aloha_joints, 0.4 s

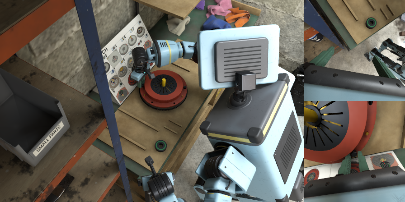R joints 134 0 -98 47 -77 91 46, 642 -18 73, 0 0 -100, -1 100 0, 21. L joints 150 115 -79 138 119 -93 -15, 289 398 154, 33 -35 -88, -72 -70 0, 110. Torso joints 302. Base. Camera 89 724 1237, 31 -48 -82, -84 -55 0
[2.610, 2.003, -1.380, 2.412, 2.072, -1.625, -0.270, 1.00, 2.333, -0.005, -1.710, 0.817, -1.350, 1.586, 0.802, 0.19, 0.302, 0.000, 0.000, 0.000]

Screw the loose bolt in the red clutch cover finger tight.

[2.610, 2.003, -1.380, 2.412, 2.072, -1.625, -0.270, 1.00, 2.327, -0.013, -1.696, 0.807, -1.363, 1.593, 0.542, 0.19, 0.302, 0.000, 0.000, 0.000]
